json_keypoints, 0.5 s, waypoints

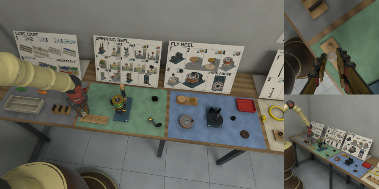R 435 -196 80, 5 13 -99, 65 -76 -7, 23. Base. Camera -58 -470 932, 54 -7 -84, -17 -99 -2
{"arm": {"points": [428.8, -211.3, 198.4, 420.6, -179.5, 81.0, 448.7, -212.5, 78.1]}, "base": [0.0, 0.0, 0.000]}

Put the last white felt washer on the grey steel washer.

{"arm": {"points": [353.3, -354.3, 319.8, 400.0, -316.8, 214.3, 415.3, -348.5, 215.7]}}
